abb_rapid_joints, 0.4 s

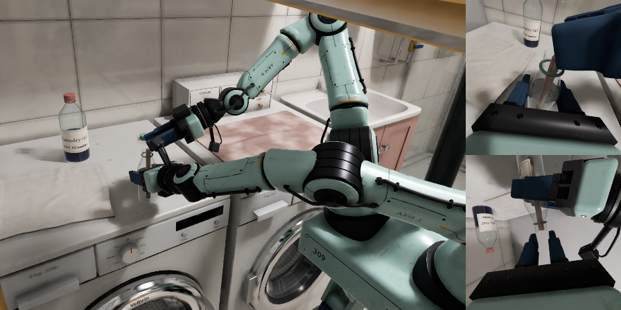R joints -37 -27 -80 134 146 19 162, 323 -492 167, 87 -24 -42, 27 96 0, 24. L joints -47 84 11 53 82 17 61, 335 -510 72, 8 -92 -38, -100 -9 0, 53. Torso joints 340. Camera 660 251 582, -55 -69 -48, -81 58 9
T_ROB_R: MoveAbsJ [-36.6,-27.4,-79.8,134.3,145.5,19.4,162.4], vmax, fine, tool0;
T_ROB_R: g_MoveTo 23.8;
T_ROB_L: MoveAbsJ [-47.4,84.5,10.6,52.7,81.6,16.7,60.6], vmax, fine, tool0;
T_ROB_L: g_MoveTo 52.9;
Set_torso [340.3];

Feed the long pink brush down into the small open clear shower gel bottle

T_ROB_R: MoveAbsJ [-29.9,-29.0,-72.0,134.8,145.7,15.8,162.9], vmax, fine, tool0;
T_ROB_R: g_MoveTo 37.7;
T_ROB_L: MoveAbsJ [-46.4,83.4,11.9,54.7,82.7,16.0,58.2], vmax, fine, tool0;
T_ROB_L: g_MoveTo 94.0;
